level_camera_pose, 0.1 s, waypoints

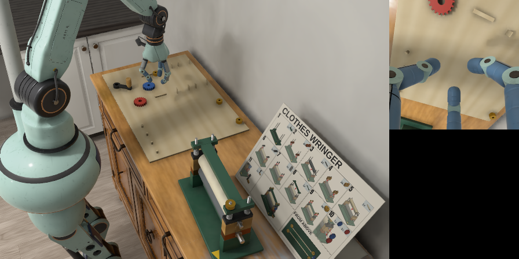R -132 903 1294, 0 100 -1, 95 0 32, 39, tips 0 -28 147, 24 13 146, -24 14 146. Base. Camera 1061, 0 67 74, 100 -1 0
R467726573500600499595500532039t500500500i500500500m500500500 B500500500

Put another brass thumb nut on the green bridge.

R465731589500600501591500542041t500499500i501501500m501500500
